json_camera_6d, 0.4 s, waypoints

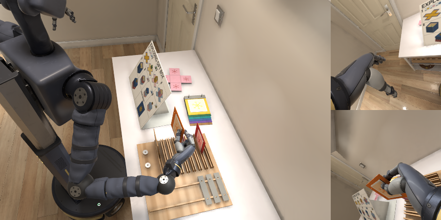R 65 91 905, -19 -77 61, 98 -13 14, 0, tips 16 40 124, 23 53 126, 8 52 125, -10 43 56, -22 42 51. L -542 -460 1176, -6 63 78, -66 56 -50, 96, tips 15 12 123, 21 -106 124, 4 -106 125, -13 -107 122, -28 -104 102. Base. Camera 1002, 6 -63 -78
{"right": {"position": [0.065, 0.091, 0.905], "rotation": [0.033, -0.622, -0.782, 0.981, -0.128, 0.144], "gripper": 0.000, "thumb": [0.016, 0.040, 0.124], "index": [0.023, 0.053, 0.126], "middle": [0.008, 0.052, 0.125], "ring": [-0.010, 0.043, 0.056], "little": [-0.022, 0.042, 0.051]}, "left": {"position": [-0.542, -0.460, 1.176], "rotation": [0.746, 0.547, -0.380, -0.664, 0.556, -0.501], "gripper": 0.096, "thumb": [0.015, 0.012, 0.123], "index": [0.021, -0.106, 0.124], "middle": [0.004, -0.106, 0.125], "ring": [-0.013, -0.107, 0.122], "little": [-0.028, -0.104, 0.102]}, "base": [0.000, 0.000, 0.000]}

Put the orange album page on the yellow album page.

{"right": {"position": [0.203, 0.029, 0.956], "rotation": [0.295, -0.626, -0.722, 0.956, 0.189, 0.227], "gripper": 0.000, "thumb": [0.019, 0.063, 0.113], "index": [0.021, 0.042, 0.121], "middle": [0.005, 0.039, 0.118], "ring": [-0.011, 0.043, 0.056], "little": [-0.022, 0.042, 0.051]}, "left": {"position": [-0.542, -0.460, 1.176], "rotation": [0.746, 0.547, -0.380, -0.663, 0.556, -0.501], "gripper": 0.096, "thumb": [0.015, 0.012, 0.123], "index": [0.021, -0.106, 0.124], "middle": [0.004, -0.106, 0.125], "ring": [-0.013, -0.107, 0.122], "little": [-0.028, -0.104, 0.102]}, "base": [0.000, 0.000, 0.000]}
